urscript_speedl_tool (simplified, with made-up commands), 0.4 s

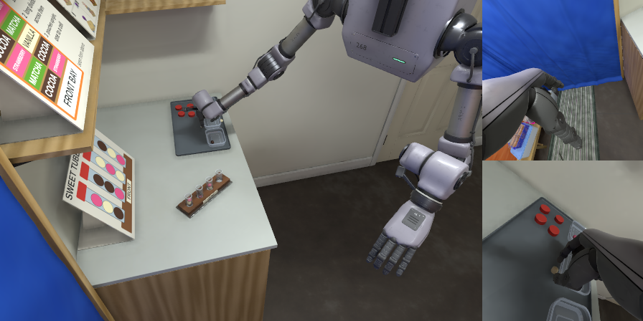R -186 1004 1300, 0 100 0, -11 0 99, 11, tips 15 28 124, 22 65 126, 5 43 74, -11 40 66, -27 37 60. L 354 726 449, 0 100 0, 72 0 69, 96, tips 15 12 123, 26 -105 124, 5 -106 125, -16 -106 122, -40 -102 103. Base. Camera 1040, 0 70 72, 100 0 0

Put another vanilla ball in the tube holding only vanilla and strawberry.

right: speedl(in_tool([0.000, -0.001, 0.033, 0.00, 0.00, 0.00]), a=5)
right: rq_move(224)
right: set_thumb([0.000, 0.000, 0.000])
right: set_index([0.000, 0.000, 0.000])
right: set_middle([0.000, 0.000, 0.000])
right: set_ring([0.000, 0.000, 0.000])
right: set_little([0.000, 0.000, 0.000])
left: speedl(in_tool([0.000, 0.000, 0.000, 0.00, 0.00, 0.00]), a=5)
left: rq_move(0)
left: set_thumb([0.000, 0.000, 0.000])
left: set_index([0.000, 0.000, 0.000])
left: set_middle([0.000, 0.000, 0.000])
left: set_ring([0.000, 0.000, 0.000])
left: set_little([0.000, 0.000, 0.000])
set_base([0.000, 0.000, 0.000])
